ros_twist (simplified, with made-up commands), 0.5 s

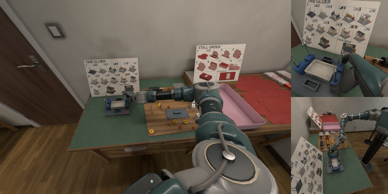R 608 -162 48, 23 47 -85, 91 -42 1, 76, tips 15 1 124, 24 92 126, 6 92 125, -10 43 56, -22 41 51. Base. Head -30 47. Camera 122 -44 623, 59 -34 -73, -50 -86 0

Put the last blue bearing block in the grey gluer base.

twist: {linear: {x: 0.000, y: 0.000, z: 0.000}, angular: {x: 0.00, y: 0.00, z: 0.00}}
gripper: {position: 0.083}
thumb: {thumb_x: 0.002, thumb_y: -0.025, thumb_z: 0.000}
index: {index_x: 0.001, index_y: 0.013, index_z: -0.001}
middle: {middle_x: 0.001, middle_y: 0.015, middle_z: 0.000}
ring: {ring_x: 0.000, ring_y: 0.000, ring_z: 0.000}
little: {little_x: 0.000, little_y: 0.000, little_z: 0.000}
cmd_vel: {linear: {x: 0.000, y: 0.000}, angular: {z: 0.000}}
head: {pan: 0.00, tilt: 0.00}
